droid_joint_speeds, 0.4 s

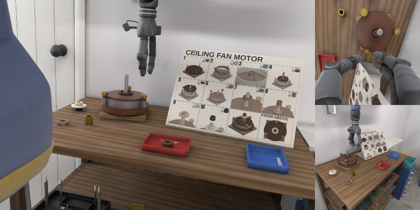R joints 112 22 -115 92 -72 19 151, 833 -84 188, 1 0 -100, 99 13 1, 33, tips 0 -28 177, 15 27 178, -15 27 178. Torso joints 680. Base. Camera -189 -428 350, 93 26 -26, 29 -96 7

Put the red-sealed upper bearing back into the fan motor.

[0.00, 0.00, 0.00, 0.01, 0.00, 0.00, 0.00, 0.02, 0.000, -0.157, 0.001, 0.000, 0.157, 0.001, 0.000, 0.155, 0.001, 0.000, 0.000, 0.000, 0.000]
